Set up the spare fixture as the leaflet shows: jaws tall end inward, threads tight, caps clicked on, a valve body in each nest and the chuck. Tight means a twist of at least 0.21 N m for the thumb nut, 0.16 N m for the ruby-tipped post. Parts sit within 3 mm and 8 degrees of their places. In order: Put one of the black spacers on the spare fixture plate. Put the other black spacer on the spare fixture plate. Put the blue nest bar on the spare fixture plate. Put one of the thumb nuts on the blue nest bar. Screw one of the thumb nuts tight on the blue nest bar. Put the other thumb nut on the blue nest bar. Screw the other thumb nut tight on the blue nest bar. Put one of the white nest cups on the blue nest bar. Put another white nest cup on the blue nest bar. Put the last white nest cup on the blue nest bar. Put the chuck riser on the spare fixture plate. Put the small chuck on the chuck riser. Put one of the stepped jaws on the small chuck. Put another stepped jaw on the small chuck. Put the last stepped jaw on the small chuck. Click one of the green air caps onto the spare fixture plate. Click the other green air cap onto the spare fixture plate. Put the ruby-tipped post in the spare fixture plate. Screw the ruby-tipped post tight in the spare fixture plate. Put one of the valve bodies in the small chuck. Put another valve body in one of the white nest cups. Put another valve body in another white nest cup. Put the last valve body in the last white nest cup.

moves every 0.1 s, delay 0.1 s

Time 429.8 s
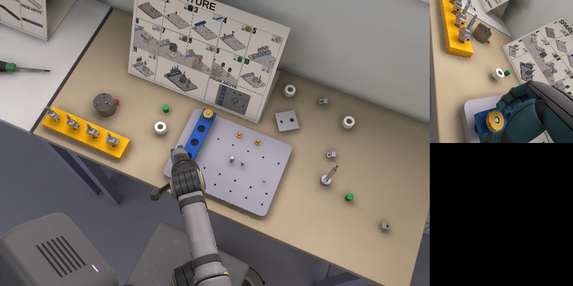C568 R480765342500600499465501594042t513512605i518566605m503566605e512710243

R501500501500438500500e553508540
R501500501500438500500
R501501501500438500500
R501501501500438500500e530508557
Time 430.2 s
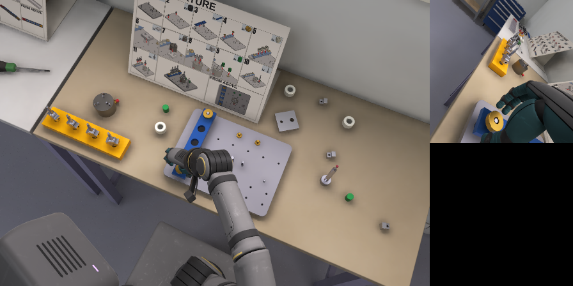C568 R480765342500600500418501557042t513512605i518566605m503566605e524712253

R501501501500438500500
R501500501500438500500
R500501501500439500500e512514564
R500500500500441500500
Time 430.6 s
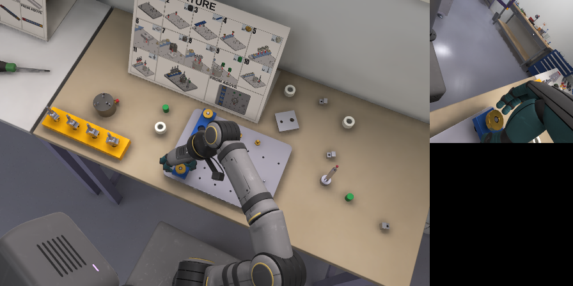C568 R481765342500600500400500491042t513512605i518566605m503566605e533715272

R500501500500451500500
R500500500500463500500
R500500500500478500500
hold
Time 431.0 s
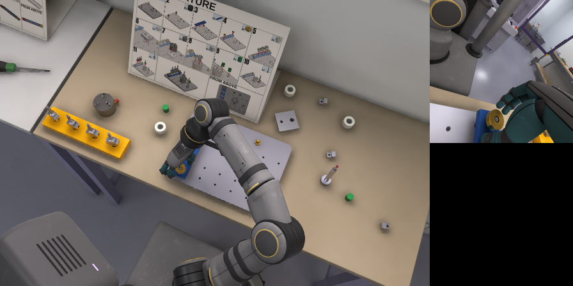C568 R480765342500600500419500441042t513512605i518566605m503566605e535720289

hold
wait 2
Rt500505500i500495500m500495500
hold
Ri500495500m500495500
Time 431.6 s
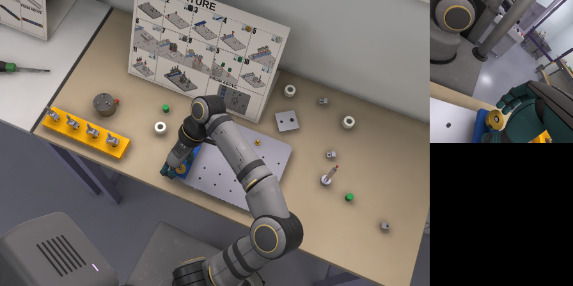C568 R480765342500600500423500437037t513514605i518564605m503564605e534720291

Rt500504500i500496500m500495500
Rt500504500i500496500m500495500
Rt500505500i500496500m500495500
Rt500505500i500496500m500495500
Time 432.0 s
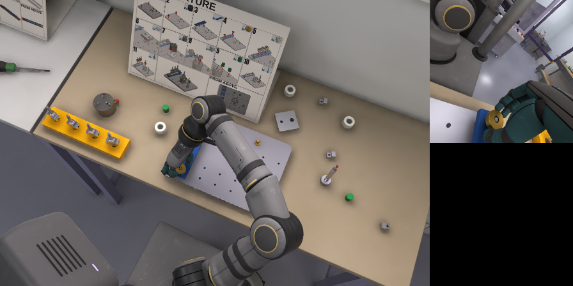C568 R480765342500600500422500437028t513518605i518559605m503559605e534720291

Rt500505500i500496500m500495500
R501500500500504500500t500501500i500499500m501500500
R501500500500511500500t500508498i500496499m500498499
R501500500500523500500t501516495i500491497m500496498
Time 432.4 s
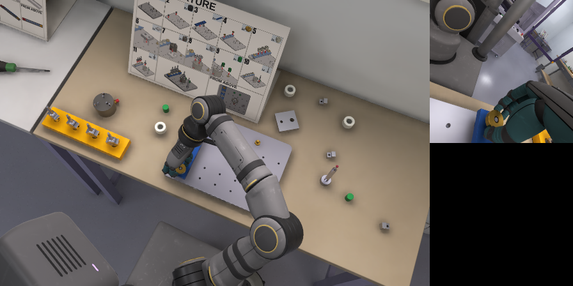C568 R480765342500600500422500437023t513520605i518557606m503555606e534720291

R501500500500536500500t502520493i499488496m500493497
R500500500500546500500t502516495i499490497m500495498
R500500500500552500500t502512497i499492498m501496499
R500499500500554500500
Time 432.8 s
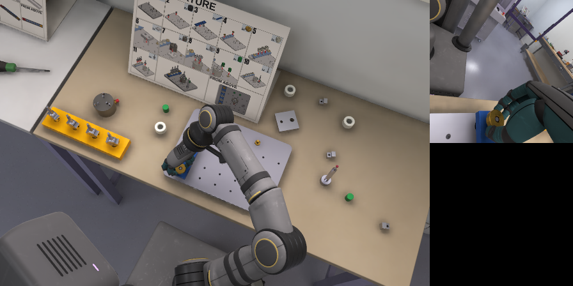C568 R480765342500600500404501473020t512523604i518556605m503555605e534716277

R500499500500555501500
R500499501500555501500t502514496i499491498m500496498
R500500501500555501500t503517495i499490497m500495498e477494448
R501500500500554500500t503519494i499489497
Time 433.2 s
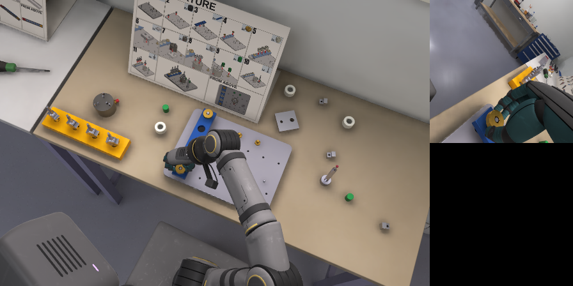C568 R480765342500600500404500527021t512522604i518556605m504555605e530713263

R501499500500554500500
R501499500500554500500
R501499501500555501500
R501499501500555501500
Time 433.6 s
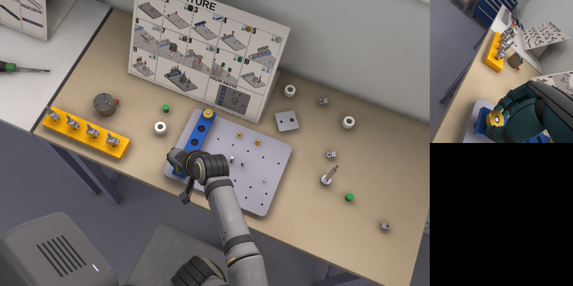C568 R480765342501600500436500577020t513523604i518556605m503555605e519711248

R500499501500555500500
R500499501500554500500e448496486
R500500501500554500500
R501500501500555500500e462494505
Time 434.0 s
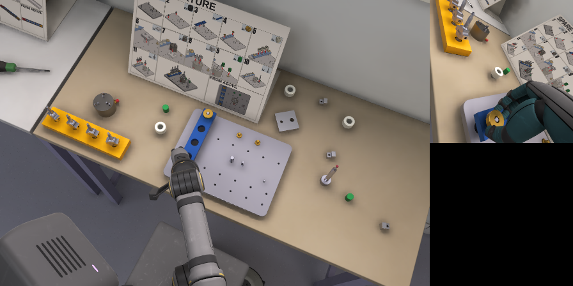C568 R480765342500600499500501600020t513523604i518556605m503555605e498709240

R501500501500555500500
R501499501501555500500
R501499501501555500500
R501500501501555500500
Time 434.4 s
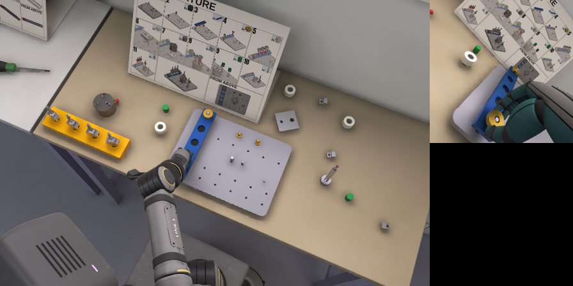C568 R480766342500600499551501586020t513523604i518556605m503555605e490707243

R501500501500555500500
R501500501500555500500
R501499501500555500500
R501499501500555500500
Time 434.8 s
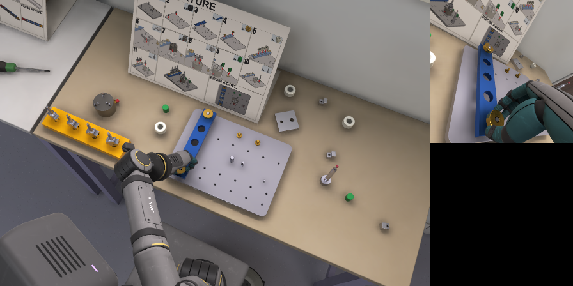C568 R480766342500600500591500541020t513523604i518556605m503555605e483704256

R501499500500555500500
R501499500500555501500
R501500500500555501500
R501500500500549500500
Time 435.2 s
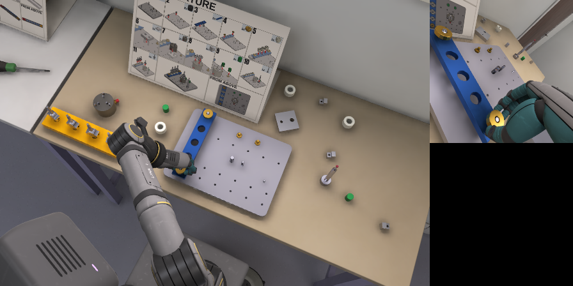C568 R480765342500600500598500481020t512523604i518556605m503555605e487702275

R501500500500540500500t503514496i499490497
R501500500500527500500t503511497i499492497m500496498
R501500500500515500500
hold
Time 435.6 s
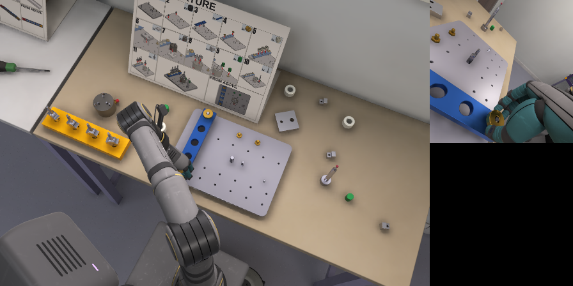C568 R480766342500600500578500437020t513523604i518556605m503555605e492703287

hold
R501499500
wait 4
R501498500
hold
Rt501511497
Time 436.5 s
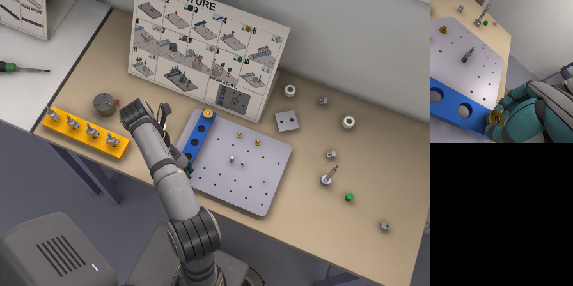C568 R480765342500600500574500433021t513522604i518557605m503555605e493704288

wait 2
Rt500506499i500496499m501498500
Rt501500500i501500500m500499500
Rt500499500i500501500m500501500
Rt500499500i500502500m500502500
Rt500498500i499502500m500503500
Rt500497500i500503500m500503500
Rt500492500i500507500m500508500
Ri500505500
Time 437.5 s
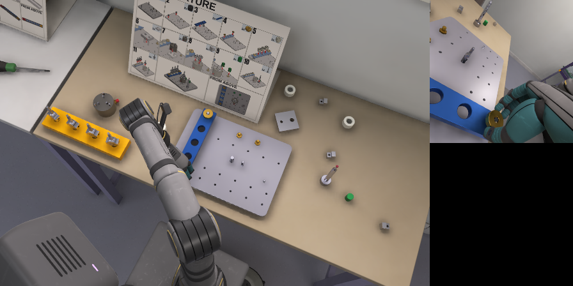C568 R480765342500600500574500433028t514519604i518561605m503559605e493704288

Rt499495500
Ri500501500m501502500
hold
hold
R501500500500496500500
